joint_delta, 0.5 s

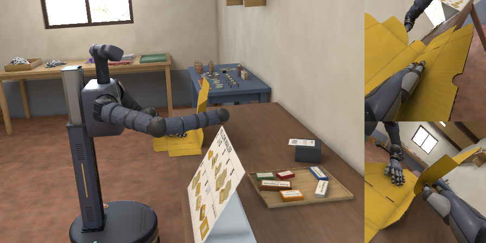R joints 79 40 -76 59 139 -79 -81, 604 -169 856, -3 40 -91, -7 91 40, 41, tips 60 93 70, 27 143 97, 4 156 100, -17 146 96, -40 123 85. L joints 25 42 -59 139 12 -61 38, 389 28 736, 26 -22 -94, -71 62 -34, 30, tips 55 -104 74, 27 -143 97, 5 -154 102, -18 -145 97, -40 -123 85. Torso joints 530. Base. Camera 377 -2010 1517, 4 95 -31, 100 -6 -6

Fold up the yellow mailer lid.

R509596472675495585569500t500500500i500501499m500500500r500501499l500500500 L512495496493526479495485t500500500i500502502m501513512r500502502l500500500 T498 B500500500
